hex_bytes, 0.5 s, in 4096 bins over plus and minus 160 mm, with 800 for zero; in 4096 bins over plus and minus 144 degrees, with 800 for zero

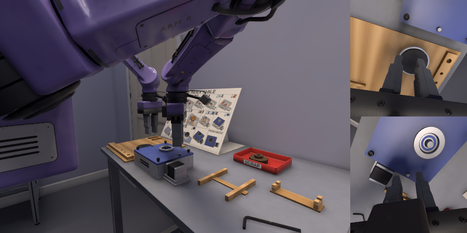R 5 154 535, 0 100 1, 16 0 99, 26. L -103 154 705, 0 100 0, -71 0 -70, 23. Base. Camera 253, 0 14 99, 100 2 0

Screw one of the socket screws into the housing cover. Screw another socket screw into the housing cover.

AD463A843803802564CF3AD57798458017FF750CE2800800800
